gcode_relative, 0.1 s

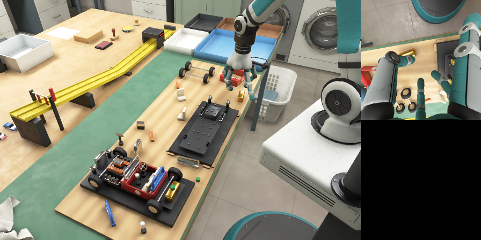R 481 -85 104, 0 1 -100, 65 76 0, 52, tips 0 -34 146, 110 -36 131, 20 27 147, -20 27 147, -112 -37 130. Base. Camera -86 715 730, 57 -50 -65, -66 -75 0

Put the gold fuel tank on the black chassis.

G91 G1 X1.2 Y-11.8 Z-5.3 A0.0 B-0.2 C-4.7 S51.4
